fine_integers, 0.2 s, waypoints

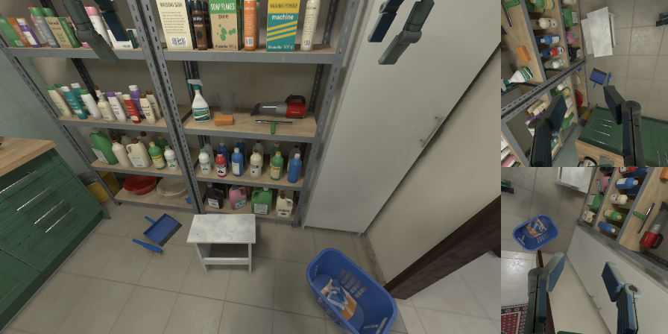R 494 -227 1456, 42 0 -91, 91 0 42, 50. L 495 224 1459, 42 0 -91, -91 0 -42, 50. Base. Head 0 39. Camera 129 -5 1490, 78 0 -63, 0 -100 0
49385,-22730,145613,19854,19797,4319,5036,49465,22356,145884,-19768,19836,-4334,5045,0,0,0,3,6798

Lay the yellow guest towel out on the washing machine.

49341,-22544,145667,19833,19789,4312,5035,49406,22505,145890,-19771,19833,-4328,5044,-490,2624,1015,3,6797
